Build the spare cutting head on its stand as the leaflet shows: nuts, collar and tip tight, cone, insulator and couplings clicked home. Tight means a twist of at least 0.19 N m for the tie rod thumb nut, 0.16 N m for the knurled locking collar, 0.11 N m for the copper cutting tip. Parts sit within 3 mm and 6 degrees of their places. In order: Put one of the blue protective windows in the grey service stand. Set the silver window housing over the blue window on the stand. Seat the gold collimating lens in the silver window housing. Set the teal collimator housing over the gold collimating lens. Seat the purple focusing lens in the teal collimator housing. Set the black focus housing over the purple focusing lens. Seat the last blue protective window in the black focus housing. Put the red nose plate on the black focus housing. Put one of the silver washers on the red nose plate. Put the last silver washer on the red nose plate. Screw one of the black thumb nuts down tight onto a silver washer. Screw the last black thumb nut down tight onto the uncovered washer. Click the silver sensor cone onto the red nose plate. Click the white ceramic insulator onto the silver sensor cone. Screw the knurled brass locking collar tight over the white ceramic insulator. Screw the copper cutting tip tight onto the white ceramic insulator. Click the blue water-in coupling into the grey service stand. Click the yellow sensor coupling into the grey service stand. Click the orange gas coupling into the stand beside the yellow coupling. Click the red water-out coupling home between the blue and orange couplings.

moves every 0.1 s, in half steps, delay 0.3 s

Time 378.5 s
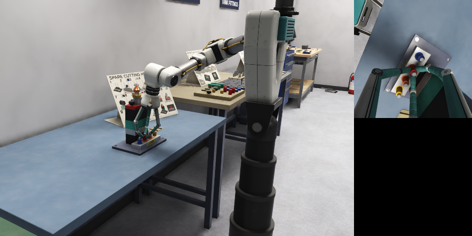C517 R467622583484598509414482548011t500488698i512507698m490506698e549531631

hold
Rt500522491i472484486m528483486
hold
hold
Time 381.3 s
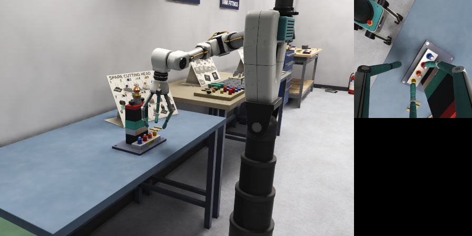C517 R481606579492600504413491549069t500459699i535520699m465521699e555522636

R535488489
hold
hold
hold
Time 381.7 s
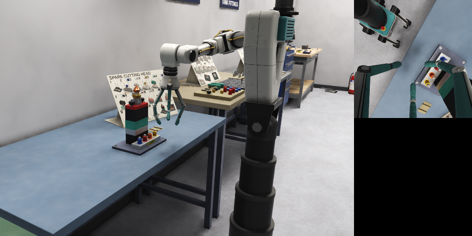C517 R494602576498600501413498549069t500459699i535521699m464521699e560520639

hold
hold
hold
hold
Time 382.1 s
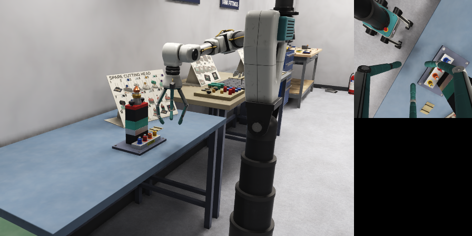C517 R496601576499600500413499549069t500459699i535521699m464521699e561520639

hold
hold
hold
hold
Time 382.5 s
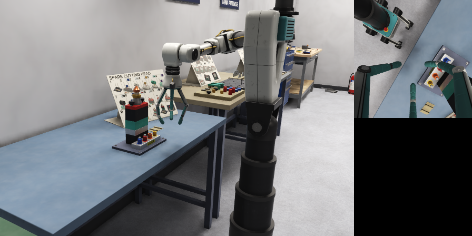C517 R496601576500600500413500549069t500459699i535521699m464521699e561520639

hold
hold
hold
hold
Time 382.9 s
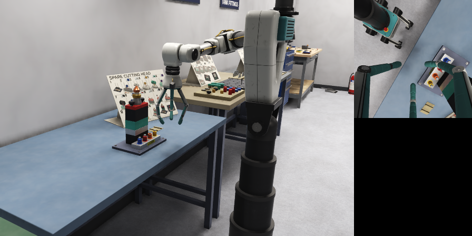C517 R496601576500600500413500549069t500459699i535521699m464521699e561520639

done
